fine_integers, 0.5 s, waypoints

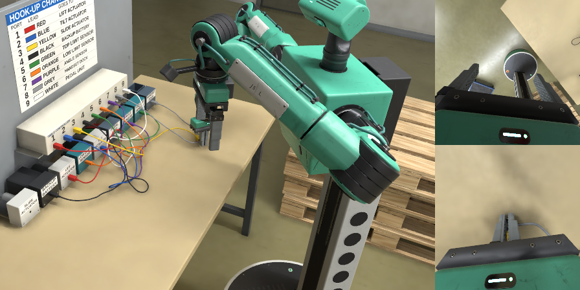R 287 -481 815, 0 1 -100, 96 28 0, 5. L 505 318 1404, 0 0 -100, 0 -100 0, 110. Base. Camera 753 1182 1968, -25 -79 -56, -96 25 8
28730,-48066,81521,-18765,-25127,-61,486,50468,31784,140382,31408,10,-32,11000,0,0,0

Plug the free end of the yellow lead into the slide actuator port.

38611,-39273,81336,-18802,-25159,0,0,50480,31786,140373,31403,9,-20,11000,-3,3,0
